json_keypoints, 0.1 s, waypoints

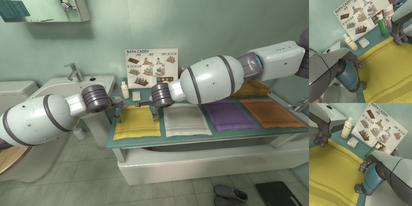R 687 -53 39, 0 0 -100, 100 -2 0, 50, tips 21 23 153, 30 93 155, 6 93 154. L 692 149 42, 0 0 -100, -100 2 0, 50, tips 22 -23 153, 30 -93 155, 6 -93 154. Base. Head -6 41. Camera 240 -8 523, 75 -7 -66, -10 -100 0
{"right": {"points": [687.6, -52.9, 158.9, 652.6, -52.6, 39.0, 722.2, -53.8, 38.8], "thumb": [21.4, 23.1, 152.9], "index": [29.7, 93.1, 154.7], "middle": [5.9, 93.3, 154.3]}, "left": {"points": [691.8, 148.6, 162.0, 656.8, 149.3, 42.0, 727.0, 148.1, 42.1], "thumb": [21.7, -22.5, 153.4], "index": [29.7, -93.3, 154.6], "middle": [6.0, -93.1, 154.2]}, "base": [0.0, 0.0, 0.000], "head": [-0.099, 0.722]}

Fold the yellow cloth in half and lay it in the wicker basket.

{"right": {"points": [687.7, -51.9, 157.9, 652.3, -51.6, 38.0, 722.6, -52.8, 37.8], "thumb": [21.6, 22.3, 153.4], "middle": [5.9, 93.9, 154.3]}, "left": {"points": [690.7, 148.7, 160.0, 655.9, 149.4, 40.0, 725.9, 148.2, 40.1], "thumb": [21.8, -22.1, 153.4], "index": [29.7, -93.3, 153.8], "middle": [6.0, -93.4, 154.4]}, "base": [0.0, 0.2, 0.000], "head": [-0.106, 0.719]}
